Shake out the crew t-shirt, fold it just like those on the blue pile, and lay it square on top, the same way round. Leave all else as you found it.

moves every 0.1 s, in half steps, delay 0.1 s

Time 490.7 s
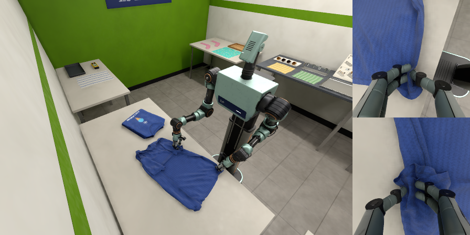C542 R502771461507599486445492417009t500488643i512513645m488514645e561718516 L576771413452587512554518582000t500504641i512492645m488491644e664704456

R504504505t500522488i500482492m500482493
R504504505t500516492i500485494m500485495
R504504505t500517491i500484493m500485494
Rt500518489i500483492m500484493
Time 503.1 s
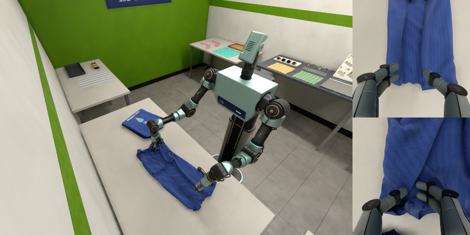C542 R460769460511599498437505423017t500484642i512518644m488518644e521705503 L534745366466593514568514572050t500534646i512467647m488467647e616714403

R479498512503500502500t500489503i500508502m500508502
R480498513t500493503i500506502m500506502
R480498513503500502500
R479498514502500504500
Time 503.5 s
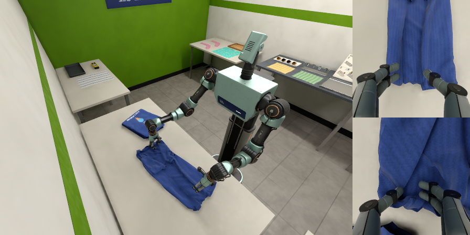C542 R456769463510599499437506423034t500474645i512525646m488525646e518703503 L534745366466593514568514572050t500534646i512467647m488467647e616714403

R479498514502500504500t500505498i500496499m500496499
R482496514t500509497i500492498m500493498
R483496512502500504500t500513496i500489497m500489497
R483496512t500512496i500490497m500490497
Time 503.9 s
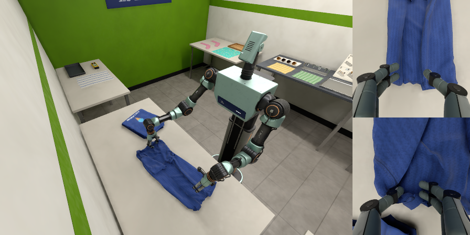C542 R451769465508600501436506423024t500480644i512521645m488521645e516701503 L534745366466593514568514572050t500534646i512467647m488467647e616714403

R482498514502500504500t500508498i500493499m500493499
R482496514t500503500i500497500m500497500
R482496514502500504500t500498501i500501501m500501501
R482496514t500493503i500505502m500505502
